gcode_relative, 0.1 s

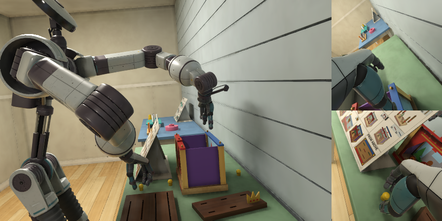R 372 -41 794, 1 0 -100, 77 64 0, 39, tips 21 29 153, 30 87 155, 6 88 154. L 739 135 1011, 0 0 -100, 3 -100 0, 86, tips 21 14 152, 21 -130 153, 8 -54 93. Base. Camera 474 -1225 1252, 4 99 -11, 100 -5 -9

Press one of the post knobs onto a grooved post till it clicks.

T1 G91 G1 X0.2 Y0.2 Z-0.7 A0.0 B0.0 C0.0 S39.0
T2 G91 G1 X0.0 Y0.0 Z0.0 A0.0 B0.0 C0.0 S85.6
